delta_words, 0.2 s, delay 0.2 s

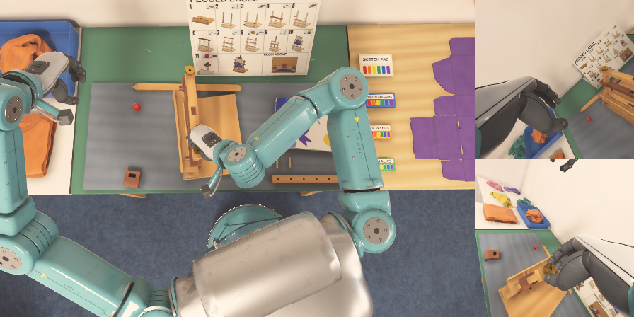R -94 820 171, -21 98 -3, -55 -9 83, 15, tips 13 31 124, 24 63 126, 6 59 124. L -336 646 264, 0 100 0, -5 0 -100, 33, tips 15 -23 125, 24 -70 125, 7 -71 126. Base. Camera 1154, 0 98 18, 100 0 0

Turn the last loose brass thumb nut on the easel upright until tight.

R right 0 tipaway 5 ccw 24 open 6t499497500i500503500m500503500 L right 0 open 1t500499500i500499500m500500500 B500500500
